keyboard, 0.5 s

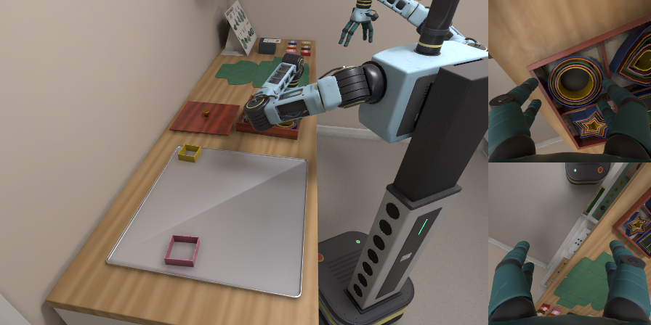R 490 427 1386, 0 100 0, -92 0 -39, 112, tips 19 -66 131, 19 66 131, -19 66 131, -19 -66 131. L 181 652 1136, 0 100 0, -79 0 61, 90, tips 18 54 131, 19 -53 131, -19 -53 131, -19 53 132. Base. Camera 1589, 0 63 78, 100 0 0

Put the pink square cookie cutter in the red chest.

R> d2 w1 L> d1 w1 B 0 -1 0.0
